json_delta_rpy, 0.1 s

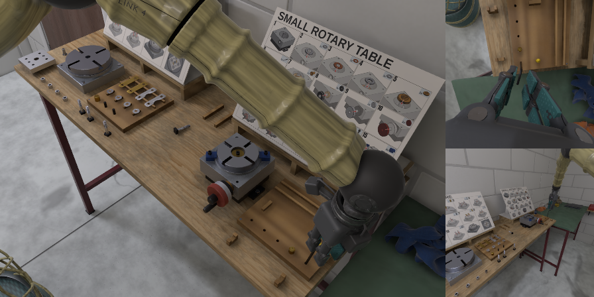R 603 -833 990, 6 14 -99, 89 -45 -1, 22. Base. Camera 181 -946 1650, 53 45 -71, 65 -76 0

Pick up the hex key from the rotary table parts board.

{"arm": {"position": {"x": -0.2, "y": 0.0, "z": -4.0}, "grip": 0.13}}
